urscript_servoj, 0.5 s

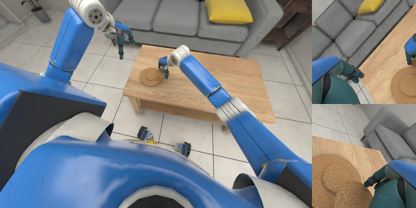R joints 53 8 -48 76 37 -65 15, 589 149 100, 1 1 -100, 69 72 1, 59, tips 15 -3 124, 15 97 126, 6 44 68. L joints 21 56 5 127 53 -100 33, 502 317 281, 0 0 -100, -100 0 0, 96, tips 15 12 123, 21 -106 124, 4 -106 125. Torso joints 280. Camera 111 23 619, 42 15 -90, 34 -94 0
servoj([0.9188, 0.1408, -0.8342, 1.3304, 0.6371, -1.1308, 0.2533]) # right
rq_move(98) # right
set_thumb([0.015, -0.003, 0.124]) # right
set_index([0.015, 0.097, 0.126]) # right
set_middle([0.006, 0.044, 0.068]) # right
servoj([0.3651, 0.9815, 0.0866, 2.2199, 0.9285, -1.7401, 0.5771]) # left
rq_move(0) # left
set_thumb([0.015, 0.012, 0.123]) # left
set_index([0.021, -0.106, 0.124]) # left
set_middle([0.004, -0.106, 0.125]) # left
set_torso([0.280])

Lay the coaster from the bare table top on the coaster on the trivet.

servoj([1.0865, -0.0492, -0.9059, 1.0084, 0.5934, -1.0227, 0.3969]) # right
rq_move(108) # right
set_thumb([0.015, 0.000, 0.125]) # right
set_index([0.015, 0.095, 0.127]) # right
set_middle([0.006, 0.044, 0.069]) # right
servoj([0.3666, 0.9814, 0.0859, 2.2204, 0.9291, -1.7412, 0.5783]) # left
